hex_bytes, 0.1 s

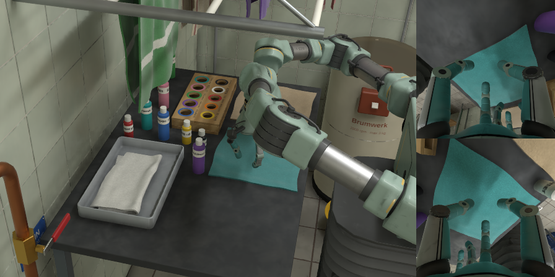R 183 952 1423, 0 100 0, 97 0 -24, 49, tips 0 -32 147, 28 16 147, -29 16 147. L 144 951 1277, 0 100 0, -97 0 24, 50, tips 0 33 146, 28 -16 147, -29 -16 146. Base. Camera 1027, 2 57 82, 100 -3 0

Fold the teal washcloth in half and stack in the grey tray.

83980B881800800800A6B8008008008008008008008008007C67E9873800800800A64800800800800800800800800800800800800
